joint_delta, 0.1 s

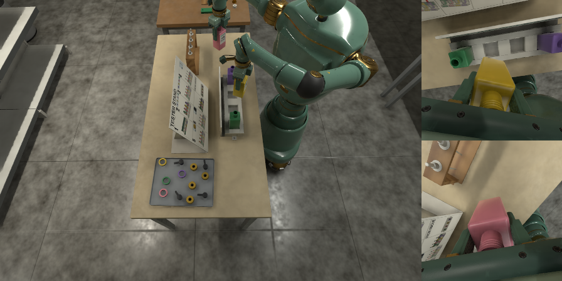R joints 110 92 -79 133 -126 136 -108, 307 -391 257, 0 0 -100, -99 -16 0, 51. L joints 117 -1 -94 86 141 -105 61, 419 -77 246, 0 0 -100, -85 -53 0, 51. Torso joints 307. Base. Camera 929 443 1071, -24 -38 -89, -81 58 -3

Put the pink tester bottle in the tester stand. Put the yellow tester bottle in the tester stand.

R500500500499501501499494 L525436484462517529589493 B500500500
